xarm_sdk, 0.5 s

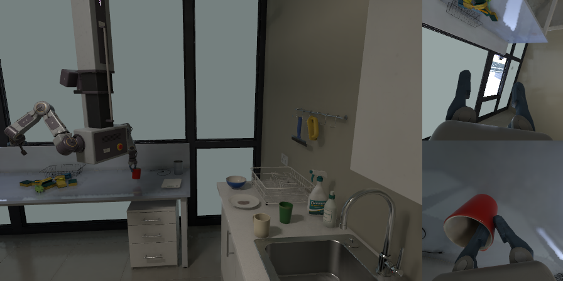R 264 -549 885, 0 0 -100, 29 96 0, 3. L 494 248 1278, 85 -40 -34, 42 91 0, 72. Base. Camera -1335 1181 1628, 41 -89 -20, -91 -42 0
right.set_servo_cartesian([263.5, -548.5, 885.2, 179.9, -0.1, 163.1])
right.set_gripper_position(36)
left.set_servo_cartesian([494.4, 248.2, 1278.2, -179.7, 70.0, 155.2])
left.set_gripper_position(850)
base.move(0.0, 0.0, 0.0)

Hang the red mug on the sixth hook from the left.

right.set_servo_cartesian([277.8, -517.2, 975.8, 177.4, 2.2, 169.9])
right.set_gripper_position(0)
left.set_servo_cartesian([494.5, 248.0, 1278.2, -179.7, 70.0, 155.2])
